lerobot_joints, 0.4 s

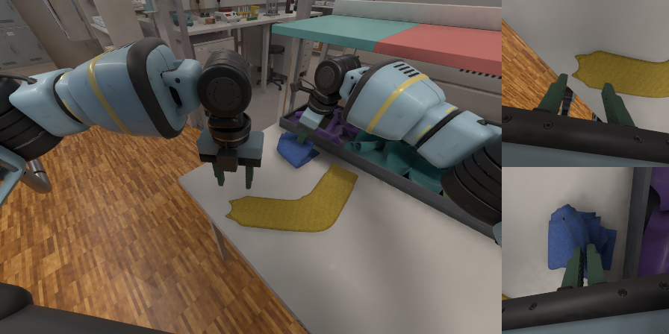R joints 122 11 -81 52 83 -82 -25, 703 -79 867, 19 16 -97, 90 -42 10, 7. L joints 130 27 -86 107 98 -96 81, 470 84 904, 0 1 -100, 2 -100 -1, 50. Torso joints 307. Base. Head 9 46. Camera 224 12 1209, 69 10 -72, 15 -99 0
{"right_j1.pos": 122.3, "right_j2.pos": 11.1, "right_j3.pos": -80.6, "right_j4.pos": 52.0, "right_j5.pos": 83.3, "right_j6.pos": -82.5, "right_j7.pos": -25.2, "right_grip.pos": 6, "left_j1.pos": 130.2, "left_j2.pos": 27.4, "left_j3.pos": -85.6, "left_j4.pos": 106.8, "left_j5.pos": 97.8, "left_j6.pos": -95.8, "left_j7.pos": 81.0, "left_grip.pos": 46, "t1.pos": 306.8, "forward.pos": 0.0, "left.pos": 0.0, "turn_left.pos": 0.0, "pan.pos": 8.5, "tilt.pos": 45.8}

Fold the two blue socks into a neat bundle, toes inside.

{"right_j1.pos": 120.1, "right_j2.pos": 8.6, "right_j3.pos": -79.5, "right_j4.pos": 43.9, "right_j5.pos": 84.5, "right_j6.pos": -81.6, "right_j7.pos": -33.4, "right_grip.pos": 7, "left_j1.pos": 130.2, "left_j2.pos": 27.4, "left_j3.pos": -85.6, "left_j4.pos": 106.8, "left_j5.pos": 97.8, "left_j6.pos": -95.8, "left_j7.pos": 81.0, "left_grip.pos": 46, "t1.pos": 306.6, "forward.pos": 0.1, "left.pos": -0.1, "turn_left.pos": 0.0, "pan.pos": 8.6, "tilt.pos": 45.8}
